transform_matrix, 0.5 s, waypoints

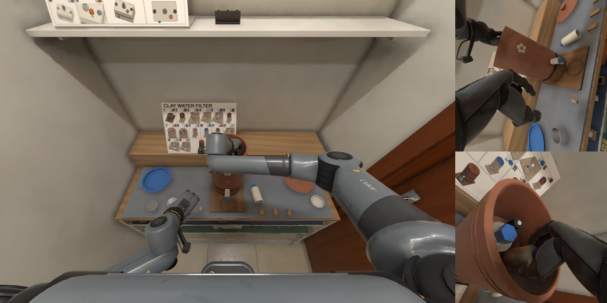R 566 -40 309, -9 -33 -94, 96 -28 0, 51, tips 17 13 124, 27 80 125, 6 80 125, -13 41 65. L 365 165 253, 34 30 -89, -81 58 -11, 20, tips 17 -21 124, 26 -72 125, 6 -44 74, -13 -40 66. Base. Head 0 50. Camera 127 0 876, 64 0 -77, 0 -100 0
right matrix: 0.264 0.960 -0.092 0.566 0.902 -0.280 -0.329 -0.040 -0.341 0.004 -0.940 0.309; gripper: 0.051; thumb: 0.017 0.013 0.124; index: 0.027 0.080 0.125; middle: 0.006 0.080 0.125; ring: -0.013 0.041 0.065
left matrix: -0.477 -0.810 0.342 0.365 -0.759 0.575 0.304 0.165 -0.443 -0.115 -0.889 0.253; gripper: 0.020; thumb: 0.017 -0.021 0.124; index: 0.026 -0.072 0.125; middle: 0.006 -0.044 0.074; ring: -0.013 -0.040 0.066
base: 0.000 0.000 0.000
head: 0.000 0.873

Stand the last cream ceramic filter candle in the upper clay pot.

right matrix: 0.264 0.960 -0.092 0.566 0.899 -0.280 -0.337 -0.040 -0.349 0.007 -0.937 0.318; index: 0.027 0.081 0.125; ring: -0.013 0.041 0.066
left matrix: -0.477 -0.810 0.342 0.365 -0.759 0.575 0.304 0.164 -0.443 -0.115 -0.889 0.253; ring: -0.013 -0.041 0.066
head: 0.003 0.872
